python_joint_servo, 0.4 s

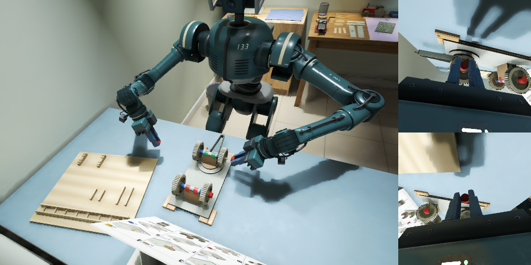R joints 60 27 -44 87 75 -100 -74, 524 -113 91, 2 38 -92, -86 -46 -21, 17. L joints 62 68 -70 108 113 -56 -54, 442 194 69, 11 -70 -71, 99 16 0, 17. Torso joints 335. Base. Camera 921 402 712, -58 -43 -69, -53 84 -9
right.servo_j([1.047, 0.476, -0.767, 1.510, 1.303, -1.738, -1.296])
right.gripper.move(0.017)
left.servo_j([1.077, 1.186, -1.214, 1.882, 1.981, -0.985, -0.948])
left.gripper.move(0.017)
torso.move(0.335)
base.move(0.000, 0.000, 0.000)

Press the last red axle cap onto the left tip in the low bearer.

right.servo_j([0.955, 0.426, -0.694, 1.520, 1.396, -1.685, -1.100])
right.gripper.move(0.000)
left.gripper.move(0.000)
